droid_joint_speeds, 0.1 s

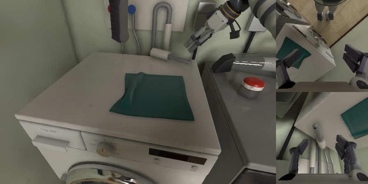R joints 124 69 105 47 -87 -85 -30, 506 -584 972, 55 11 -83, -16 99 2, 83. L joints 161 0 95 70 -42 -108 81, 276 -54 1120, 0 0 -100, 0 100 0, 120. Torso joints 391. Camera 130 -48 1167, 68 -44 -59, -55 -84 0

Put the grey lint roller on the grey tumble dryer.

[-0.12, -0.17, -0.04, -0.24, 0.08, 0.19, -0.17, 0.31, 0.00, -0.01, 0.00, -0.01, 0.00, 0.00, 0.00, 0.00, 0.000]
